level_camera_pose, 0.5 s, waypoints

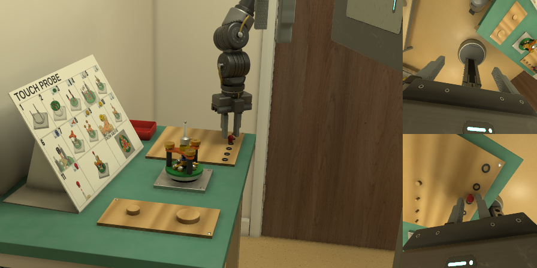R 102 564 1557, 0 100 0, 90 0 45, 29. L 114 140 875, 0 100 0, -18 0 98, 110. Camera 592, 1 34 94, 100 -3 0
R526641639500600500590500545029 L528535469500600500482500598110

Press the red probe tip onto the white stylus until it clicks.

R526643639500600500589500545010 L529535469
